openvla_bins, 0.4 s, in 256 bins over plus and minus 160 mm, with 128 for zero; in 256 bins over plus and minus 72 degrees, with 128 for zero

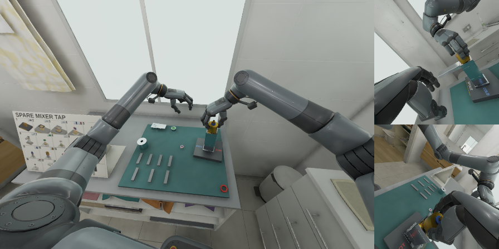R 120 4 575, 1 74 67, -100 3 -2, 35, tips 17 20 123, 26 71 125, 6 72 124, -13 40 63. L -16 -83 673, 35 66 67, -93 33 15, 47, tips 17 -15 124, 26 -78 125, 6 -78 125, -13 -41 66. Base. Head 15 43. Camera 599, 0 -74 -68

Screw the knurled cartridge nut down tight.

126 127 129 128 176 172 54 128 128 128 128 128 128 128 128 128 128 128 127 128 128 128 128 128 128 125 128 128 128 128 128 128 128 128 128 128 128 128 128 128 128 128 128
